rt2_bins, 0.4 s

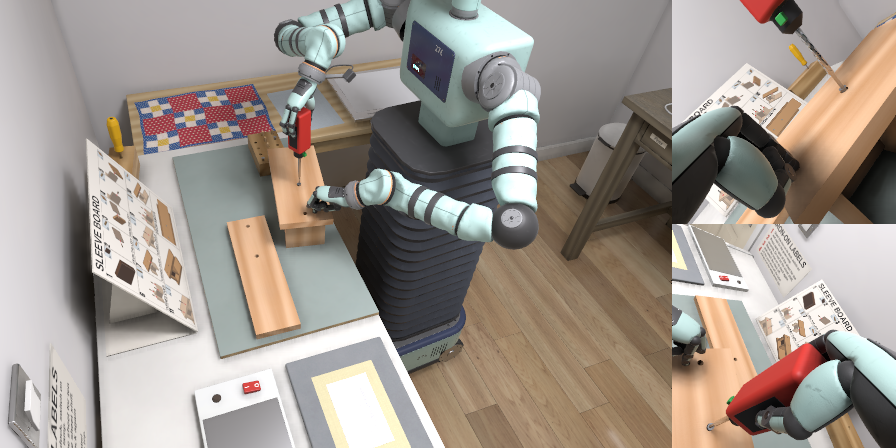R 418 19 1153, 2 5 -100, 91 42 4, 35, tips 11 15 104, 15 62 105, 2 63 105. L 418 132 987, 26 -28 -93, -78 50 -37, 0, tips 18 -37 68, 14 -43 105, 5 -36 62. Base. Camera 803 979 1867, -33 -63 -70, -91 42 5

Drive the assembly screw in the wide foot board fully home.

0 128 128 128 128 128 128 191 128 128 128 128 128 128 128 128 128 128 128 128 128 128 128 255 128 128 128 128 128 128 128 128 128 128 128 128
